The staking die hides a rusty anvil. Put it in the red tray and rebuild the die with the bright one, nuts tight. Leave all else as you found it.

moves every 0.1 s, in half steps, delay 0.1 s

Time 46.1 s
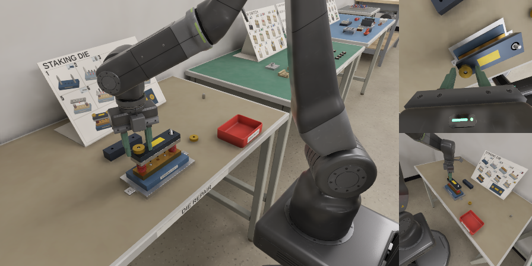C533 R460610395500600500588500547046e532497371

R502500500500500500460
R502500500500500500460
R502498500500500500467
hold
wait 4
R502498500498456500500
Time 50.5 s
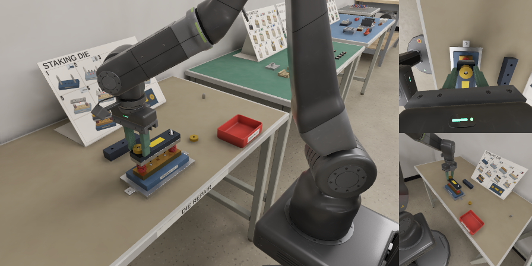C533 R461610395500600500422500562039e532497371

R502498500500602500500
R502500500500602500500
R502498500500602500500
R502498500500602500500
R502498500500602500500
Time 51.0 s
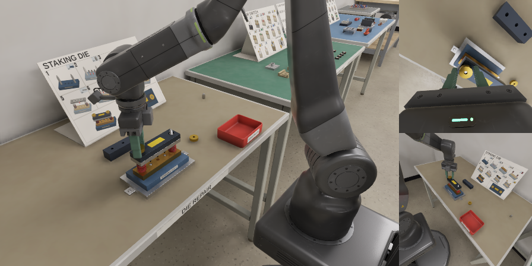C533 R461610395500600500508500600039e532497371

R502500500500602500500
R502500500500602500500
R502498500500602500500
R504498500500602500500
R504498500500602500500
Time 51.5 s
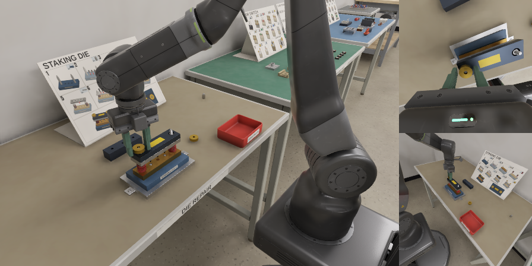C533 R460610395501600500587500549039e532497372

R502498500502602500500
R502498500502602500500
R502500500500600500500
R502500500500602502500
R502498500500602500500
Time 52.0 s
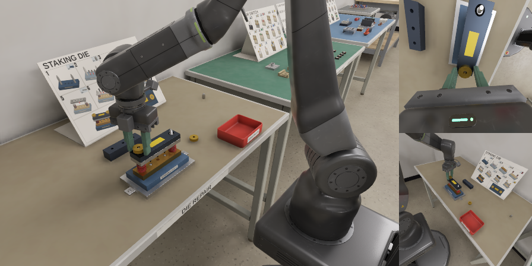C533 R461610395501600500589499455039e532497372

R502498500500594500500
R502498500500558500500
R502498500500520500500
R502498500
R502500500502500500461
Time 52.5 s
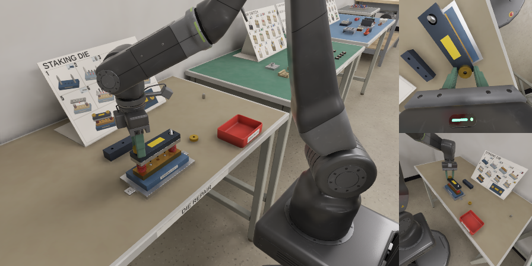C533 R460610395500600499543499410039e532497372

hold
hold
hold
hold
hold
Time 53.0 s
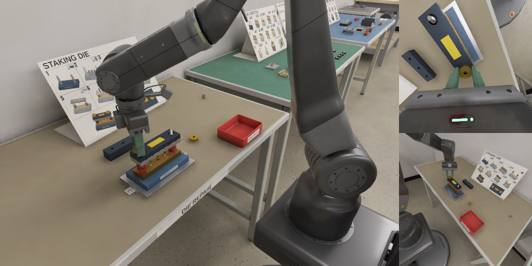C533 R460610395501600500543500410029e532497371

hold
hold
R504498500498456500500
R504498500498412500500
R504498500498398500500
R504498500498398500500
